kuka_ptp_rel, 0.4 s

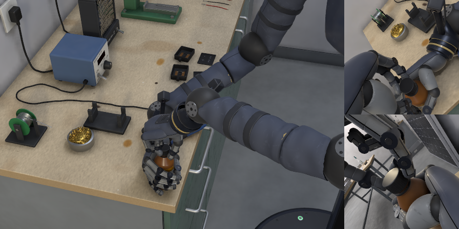R joints 9 14 -4 60 109 -66 -26, 495 -124 57, -15 98 -13, 99 15 2, 0, tips 16 41 119, 23 49 121, 5 45 121, -12 52 120, -28 80 110. L joints 66 2 -95 76 52 -45 26, 502 -168 116, 1 1 -100, -52 85 0, 20, tips 12 -27 123, 26 -71 126, 6 -52 119, -10 -41 58, -22 -40 53. Torso joints 858. Camera 861 527 941, -36 -65 -67, -87 49 -1

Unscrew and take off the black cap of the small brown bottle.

R: PTP_REL {A1 -0.18, A2 0.02, A3 0.05, A4 0.27, A5 -0.01, A6 0.04, A7 0.05}
L: PTP_REL {A1 -0.02, A2 0.06, A3 0.01, A4 0.24, A5 -0.22, A6 -0.10, A7 0.20}
L: GRIP(57.7)
L: SET_thumb({thumb_x 0.4, thumb_y 5.0, thumb_z 0.6})
L: SET_index({index_x -1.2, index_y -4.1, index_z -0.1})
L: SET_middle({middle_x -0.1, middle_y -13.5, middle_z 0.8})
L: SET_ring({ring_x 0.1, ring_y 1.1, ring_z 3.4})
L: SET_little({little_x 1.0, little_y 1.1, little_z 2.4})
